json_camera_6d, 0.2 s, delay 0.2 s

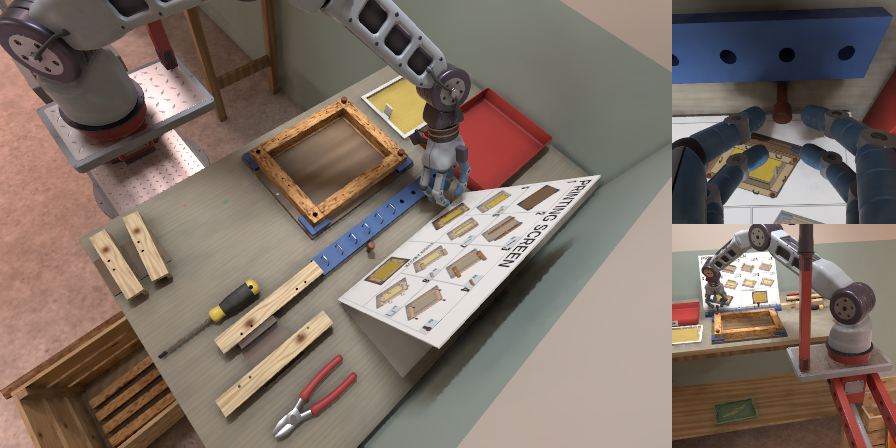R 254 -72 768, 24 72 65, 76 -56 34, 28, tips 18 -22 146, 18 22 147, -18 21 146, -18 -22 146. Base. Camera 1505, 10 -43 -90
{"arm": {"position": [0.254, -0.072, 0.768], "rotation": [-0.609, -0.410, 0.679, 0.757, -0.555, 0.343], "gripper": 0.028, "thumb": [0.018, -0.022, 0.146], "index": [0.018, 0.022, 0.147], "middle": [-0.018, 0.021, 0.146], "ring": [-0.018, -0.022, 0.146]}, "base": [0.000, 0.000, 0.000]}

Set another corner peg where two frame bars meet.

{"arm": {"position": [0.253, -0.070, 0.771], "rotation": [-0.609, -0.410, 0.679, 0.757, -0.556, 0.343], "gripper": 0.025, "thumb": [0.018, -0.020, 0.146], "index": [0.018, 0.020, 0.147], "middle": [-0.018, 0.020, 0.146], "ring": [-0.018, -0.021, 0.146]}, "base": [0.000, 0.000, 0.000]}
